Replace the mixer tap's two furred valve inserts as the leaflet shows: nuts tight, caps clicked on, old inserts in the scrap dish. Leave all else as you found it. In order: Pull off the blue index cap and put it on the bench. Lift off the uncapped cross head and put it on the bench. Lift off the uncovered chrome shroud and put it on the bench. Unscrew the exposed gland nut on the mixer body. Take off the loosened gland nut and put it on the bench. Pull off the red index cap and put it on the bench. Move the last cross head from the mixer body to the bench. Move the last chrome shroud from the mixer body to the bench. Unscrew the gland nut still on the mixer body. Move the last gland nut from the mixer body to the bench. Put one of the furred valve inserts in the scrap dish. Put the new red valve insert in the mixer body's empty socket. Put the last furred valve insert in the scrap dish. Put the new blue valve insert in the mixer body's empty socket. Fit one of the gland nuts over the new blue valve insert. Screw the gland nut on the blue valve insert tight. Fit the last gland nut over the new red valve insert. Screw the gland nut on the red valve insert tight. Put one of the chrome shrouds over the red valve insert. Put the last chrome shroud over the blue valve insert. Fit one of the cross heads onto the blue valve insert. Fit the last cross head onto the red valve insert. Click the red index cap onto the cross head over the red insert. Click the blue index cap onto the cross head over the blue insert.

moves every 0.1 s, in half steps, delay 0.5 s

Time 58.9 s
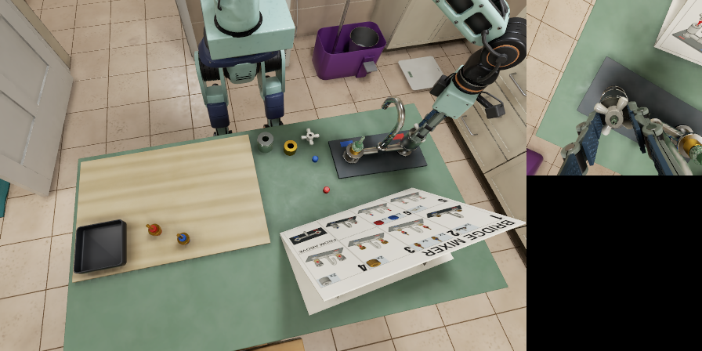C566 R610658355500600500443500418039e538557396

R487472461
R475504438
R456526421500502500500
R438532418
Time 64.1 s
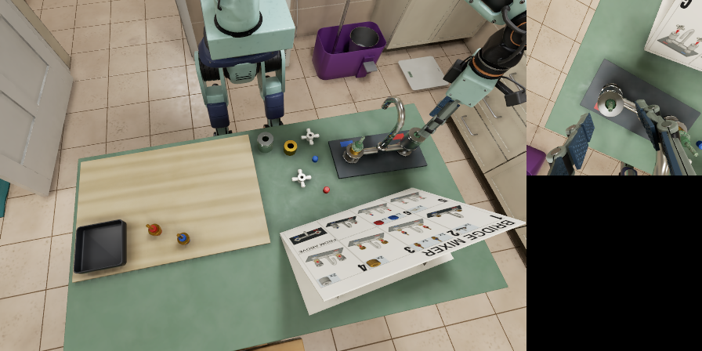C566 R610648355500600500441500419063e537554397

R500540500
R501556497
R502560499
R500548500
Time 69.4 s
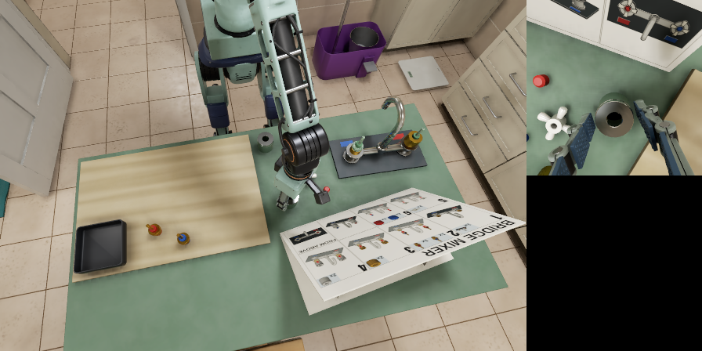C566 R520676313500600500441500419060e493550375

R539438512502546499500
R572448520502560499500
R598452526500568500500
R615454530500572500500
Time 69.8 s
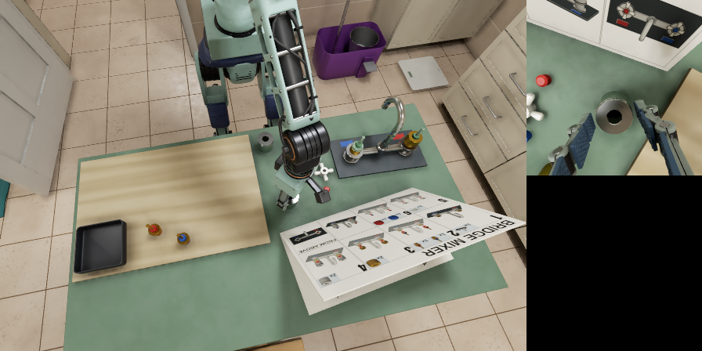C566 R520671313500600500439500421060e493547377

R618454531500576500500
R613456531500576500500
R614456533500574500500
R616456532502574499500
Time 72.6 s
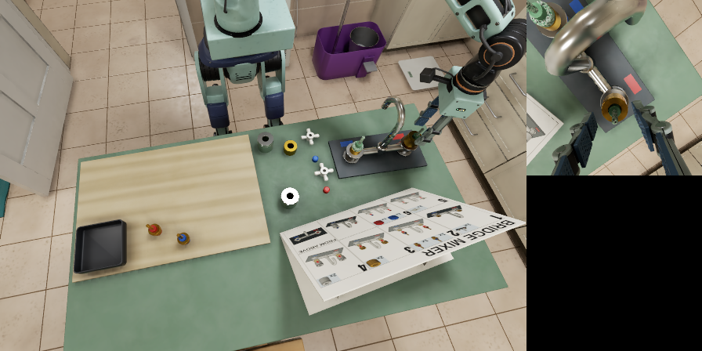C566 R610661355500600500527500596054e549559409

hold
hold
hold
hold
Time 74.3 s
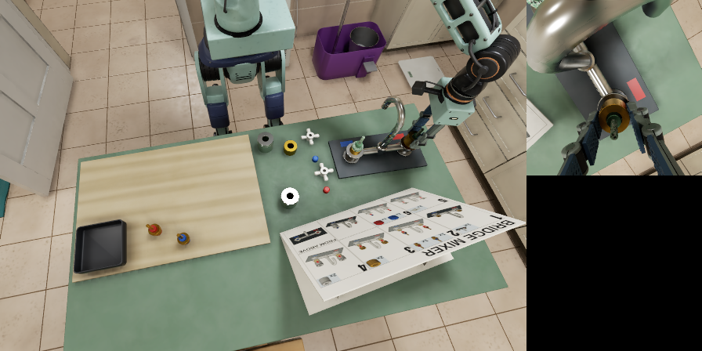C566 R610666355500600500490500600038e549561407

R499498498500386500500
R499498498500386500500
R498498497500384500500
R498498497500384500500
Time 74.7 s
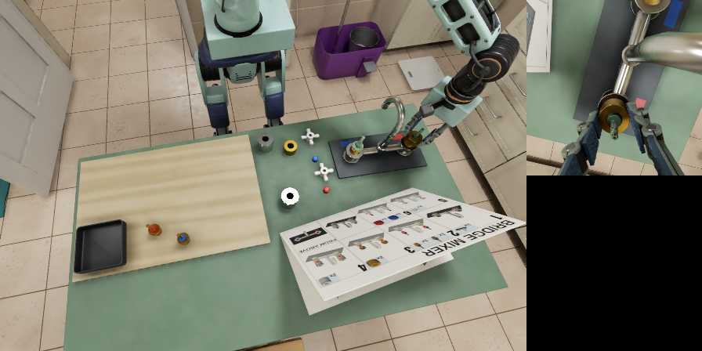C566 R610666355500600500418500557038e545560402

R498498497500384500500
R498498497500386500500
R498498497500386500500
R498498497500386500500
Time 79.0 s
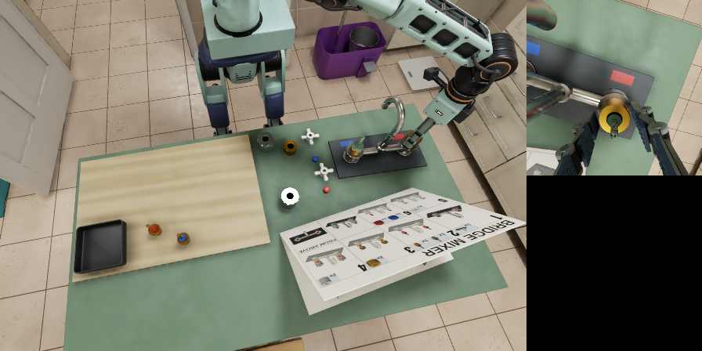C566 R610666355500600500575500566048e529569378

R500498500500616500500
R500500500500618500500
R500500500500616500500
R500500500500618500500
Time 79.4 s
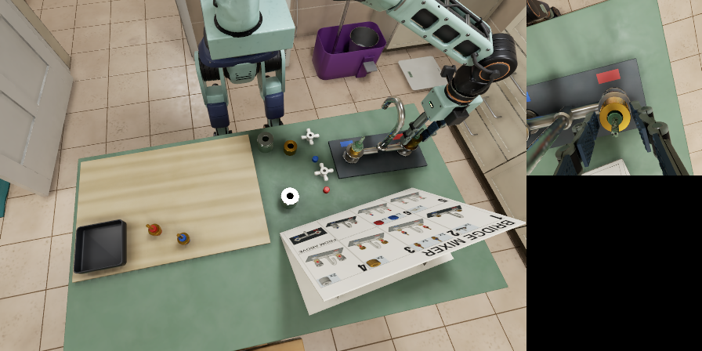C566 R610666355500600500600500497048e532566381

R501500502500618500500
R501498502500616500500
R500498500500616500500
R500500500500618500500e512494516
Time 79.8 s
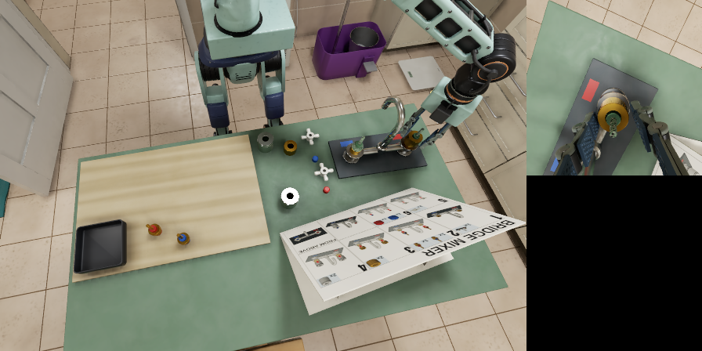C566 R610665355500600500561500421048e534563386

R500500500500620500500
R500500500500618500500
R500500500500616500500
R500500500500618500500
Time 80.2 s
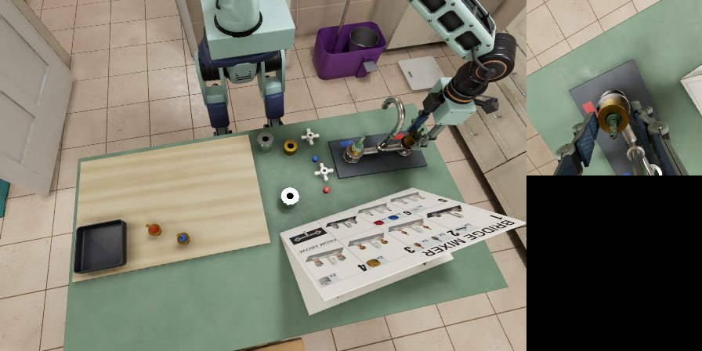C566 R610665355500600500477500403048e538561391

R500500500500616500500
R500500500500616500500
R500500500500606500500
R500500500500588500479
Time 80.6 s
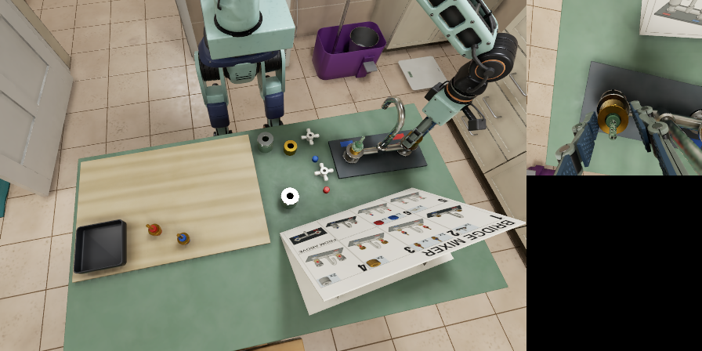C566 R610665355500600500409500458048e541560396

R500500500500554500500
hold
R500500500499502498500
hold
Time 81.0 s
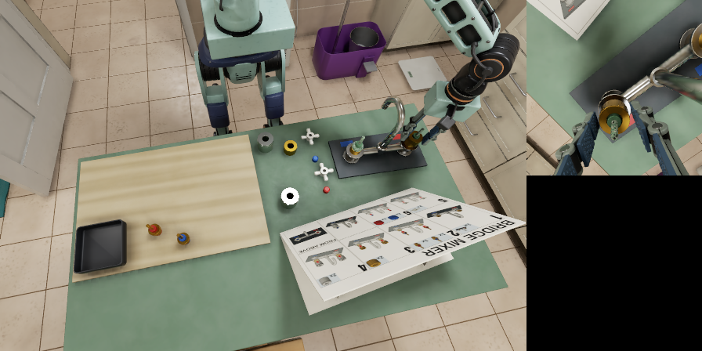C566 R610665355500600500409500542048e544560401

hold
R500500500500496500500
R500500500500468500500
R500500500500432500500
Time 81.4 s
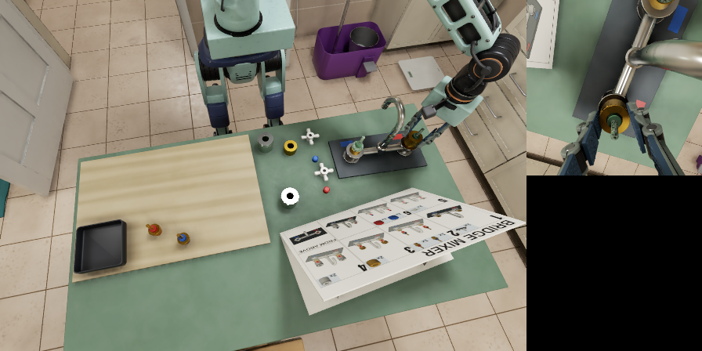C566 R610665355500600500428500569039e545559402

R500500500500404500500
R500500500500390500500
R500500500500386500500
R500500500500382500500
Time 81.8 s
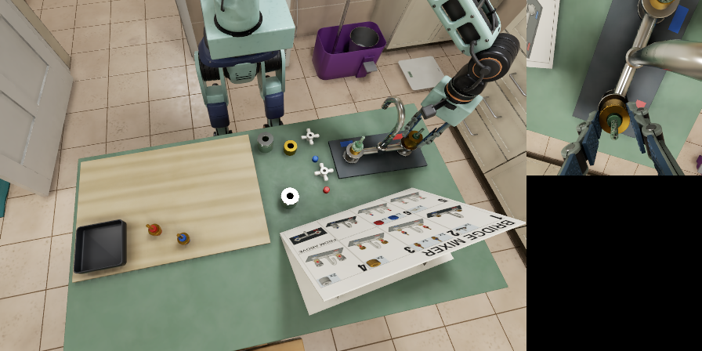C566 R610665355500600500425500567038e545559402

R497500499500384500500
R497500499500382500500
R497500499500382500500
R497500499498382501500
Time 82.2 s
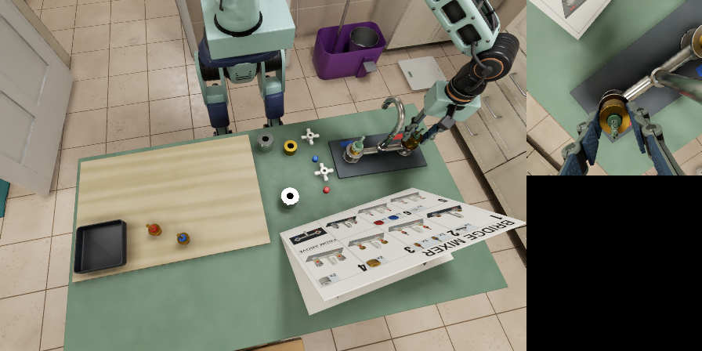C566 R610665355500600500400500499038e542559397

R496500498498382501500
R496500498498382501500
R496500498498382501500
R495500496498382501500
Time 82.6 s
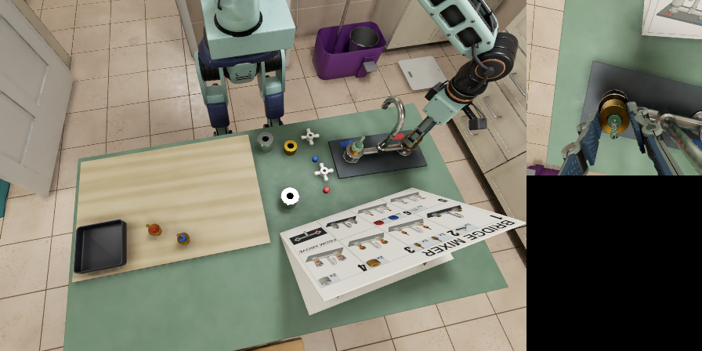C566 R611665355500600500438500422038e538560392

R495500496498382501500
R495500496498384501500
R495500496498384501500e480516474
R497500495497382499500
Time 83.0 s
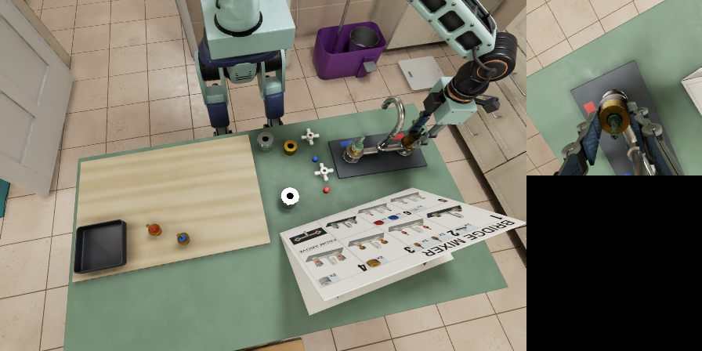C566 R611665355500600501522501402038e535562387

R497500495500382500500
R497500495500384500500
R497500495500392500500
R499500494500410500500
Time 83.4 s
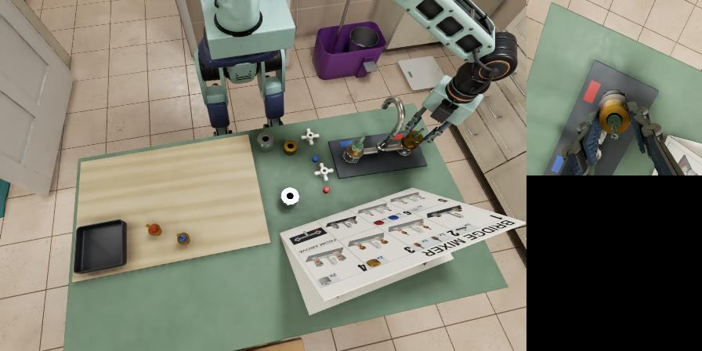C566 R611665356500600501589500455038e532565382

R499502494499446498500
R499502494499480498500
hold
hold
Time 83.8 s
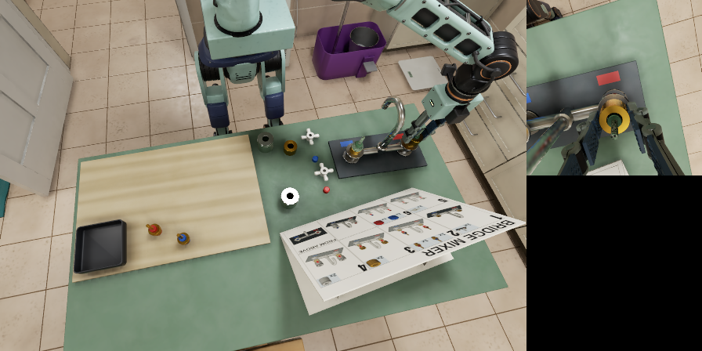C566 R610665356500600500592500540038e530569378

R500500500500500500500
hold
hold
hold
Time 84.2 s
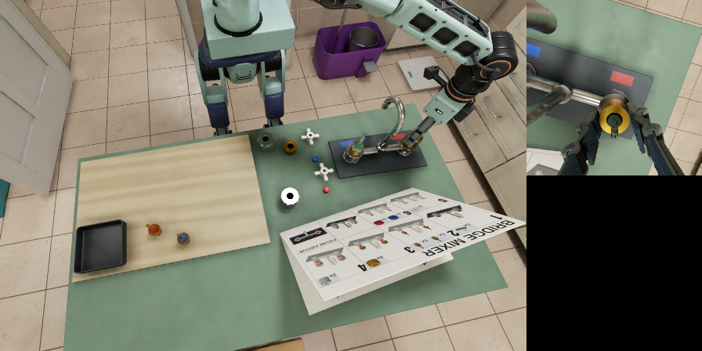C566 R610665356500600500573500568038e529569377

R499500498500502500515
R499500498500500500510
R500500500500500500500
hold
hold
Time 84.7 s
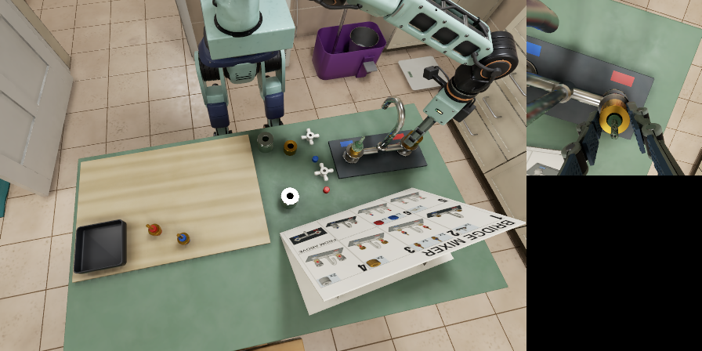C566 R610665356500600500573500569038e529569377

hold
hold
hold
R500500500500502500500
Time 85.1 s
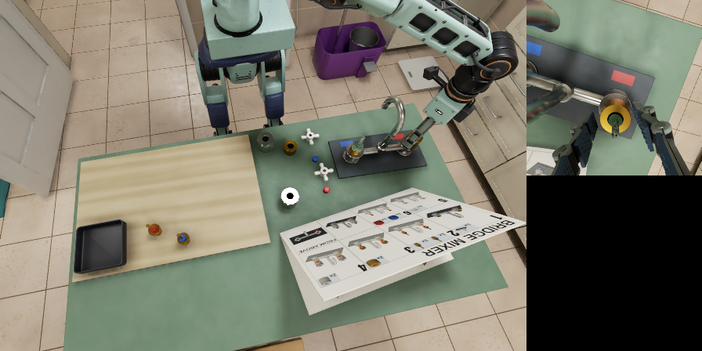C566 R610665355500600500573500568053e529569377

R501500497500528500500
R500500496500562500500
R500500496500590500500
R499500498500606500500
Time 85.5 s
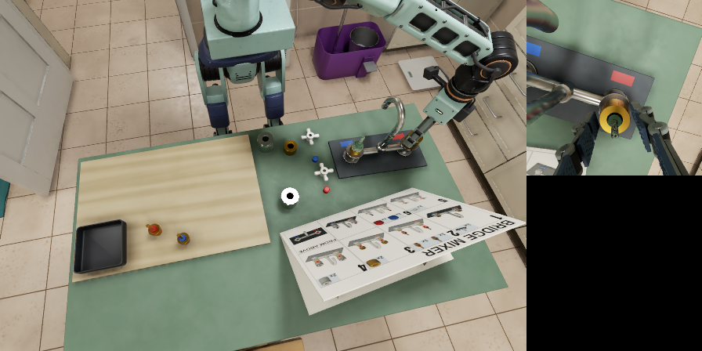C566 R610665356500600500573500568048e529569377

R500500500500616500500
R500500500500618500500
R500498500500616500500
R500500500500616500500
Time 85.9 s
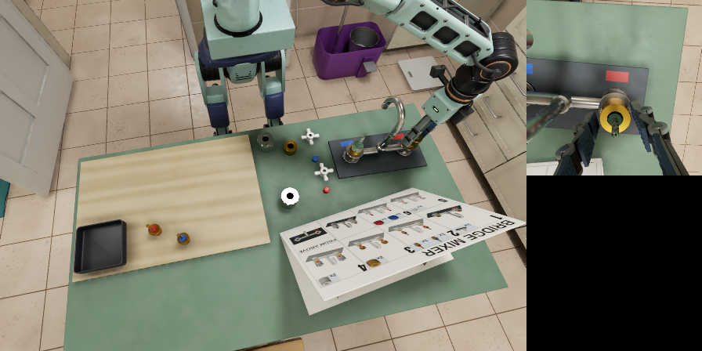C566 R610665355500600500594500534048e530568379

R501500502500618500500
R500500500500618500500
R500500500500616500500
R500498500500616500500
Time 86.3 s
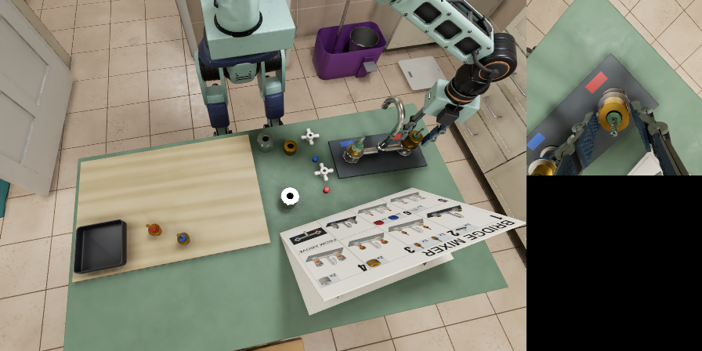C566 R610665355500600500586500449048e533564384

R500498500500616500500
R500500500500618500500e512494516
R500500500500616500500
R500500500500618500500
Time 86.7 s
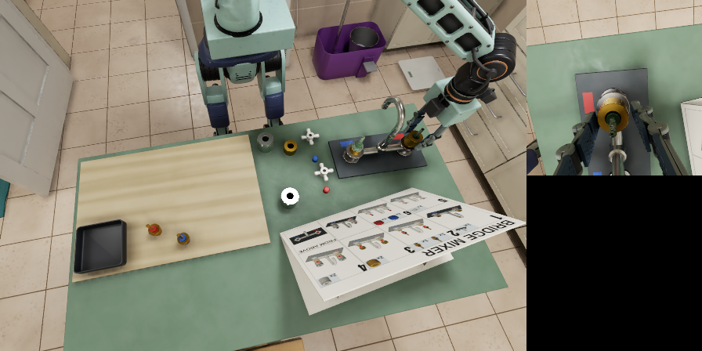C566 R610665355500600500513500401048e536562389

R501500502500618500500
R500500500500616500500
R500500500500618500500
R500500500500618500500
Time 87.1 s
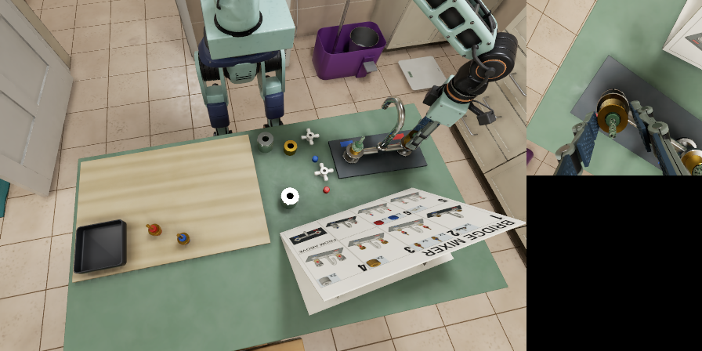C566 R610665355500600500432500427048e539560393

R500500500500606500500
R500500500500592500479
R500500500500562500500
R500500500500524500500
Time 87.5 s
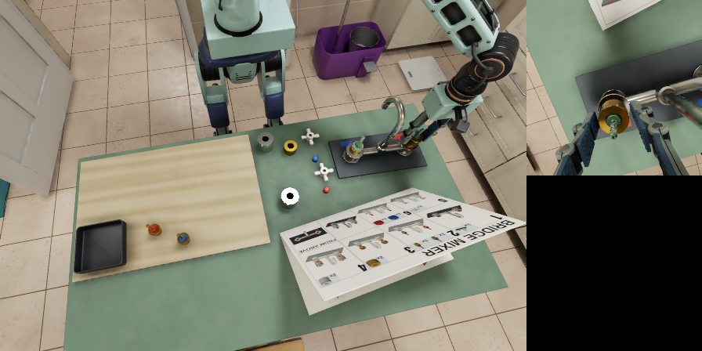C566 R610665355500600500400500508048e542559398

hold
hold
hold
hold
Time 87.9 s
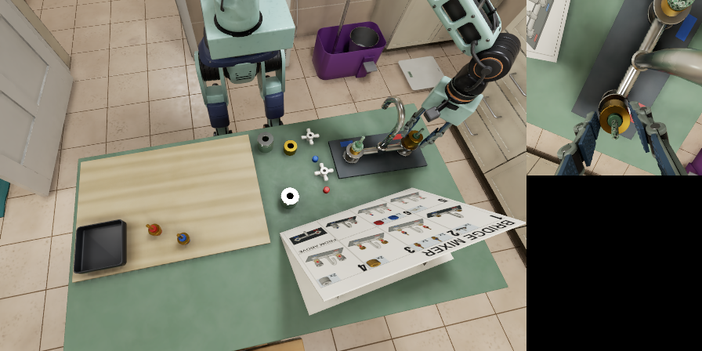C566 R610665355500600500427500568040e545559402

R500500500500474500500
R500500500500440500500
R500500500500410500500
R500500500500392500500
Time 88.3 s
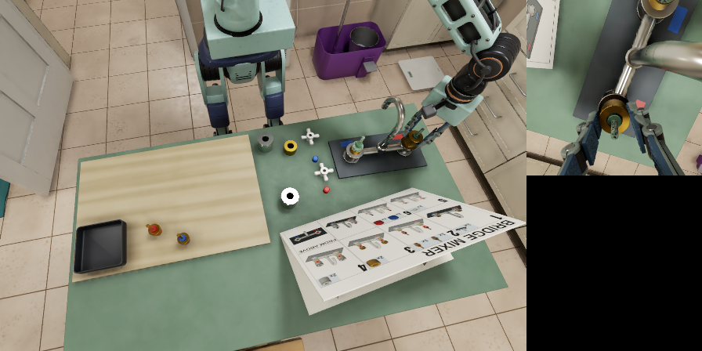C566 R610665355500600500428500569039e545559402

R500500500500384500500
R500500500500382500500
R497500499500384500500
R497500499500384500500
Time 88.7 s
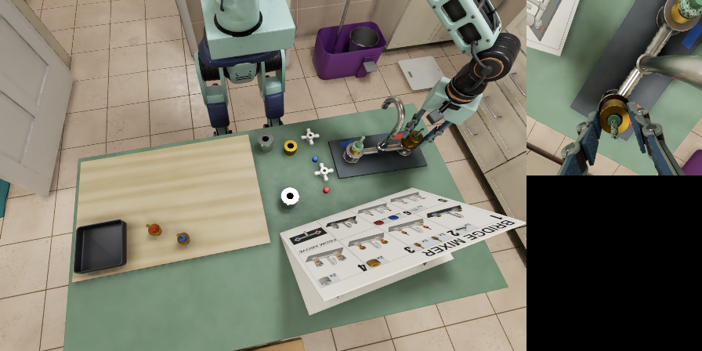C566 R610665355500600500407500536039e544559400

R497500499500380500500
R497500499500382500500
R496500498500384500500
R496500498500384500500
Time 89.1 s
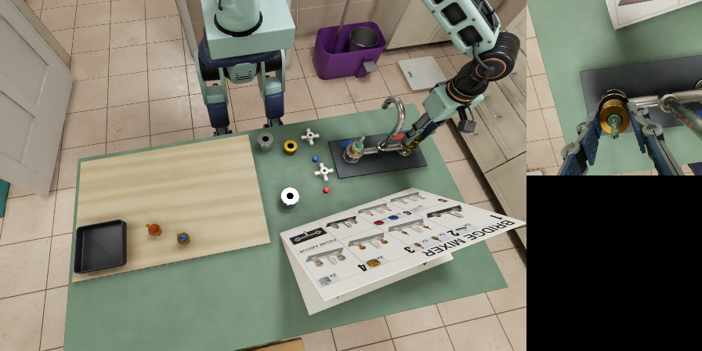C566 R610665355500600500413500451039e540560395

R496502498498382501500
R495502496498382501500
R495502496498384501500
R495502496498384501500e480514474
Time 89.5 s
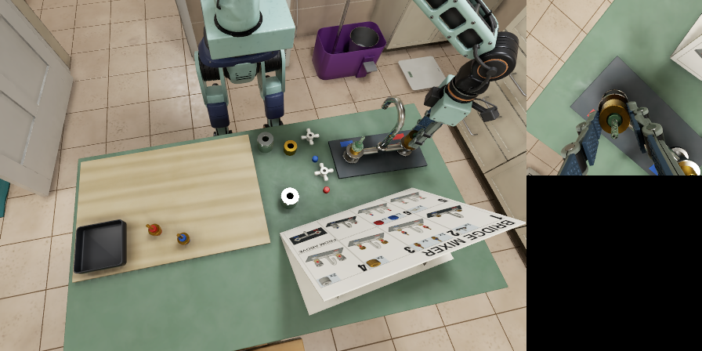C566 R611665355500600500484500401039e537561390

R494502494500382500500
R496502493500382500500
R496502493498382501500
R496502493498382501500
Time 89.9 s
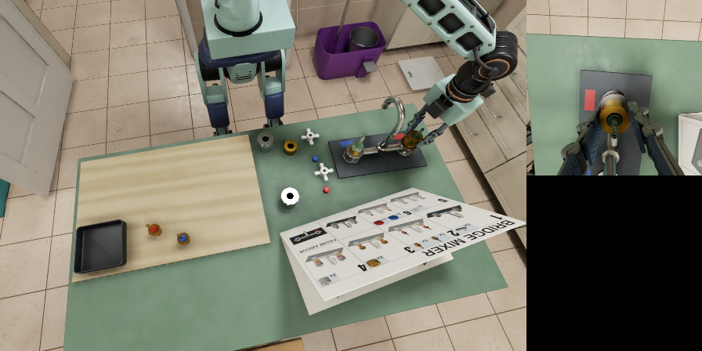C566 R611665356500600500566500425039e534563386

R498502492500394500500
R499502494500408500500
R499502494497438499500
R499502494499476498500
